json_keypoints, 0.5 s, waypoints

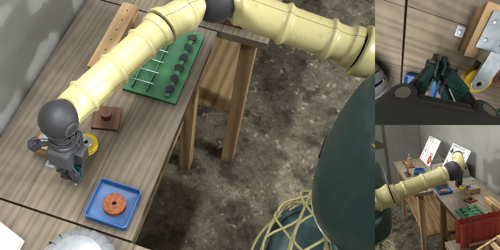R 735 318 58, 0 0 -100, 10 -99 0, 5. Camera 239 833 1277, 21 -52 -83, -91 -42 4
{"arm": {"points": [734.9, 318.1, 178.2, 734.1, 330.9, 58.2, 736.6, 305.7, 58.2]}}

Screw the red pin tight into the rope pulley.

{"arm": {"points": [735.5, 311.0, 229.2, 735.0, 321.4, 109.2, 737.1, 301.0, 109.1]}}
